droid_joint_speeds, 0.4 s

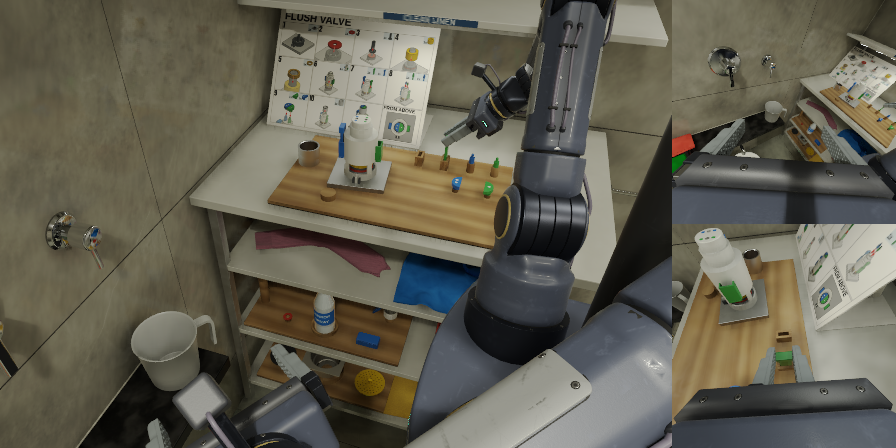R joints 72 13 -12 105 59 56 55, 267 -587 93, 70 2 -71, 3 -100 0, 23. L joints 43 -25 -7 124 50 77 81, 309 284 295, 68 -59 -44, -59 -79 17, 110. Torso joints 505. Base. Camera 116 498 707, 29 -72 -63, -93 -36 -1

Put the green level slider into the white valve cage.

[-0.04, -0.13, -0.01, -0.02, -0.10, 0.05, 0.16, 1.00, 0.00, 0.00, 0.00, 0.00, 0.00, 0.00, 0.00, 0.00, 0.000, 0.000, 0.000, 0.000]
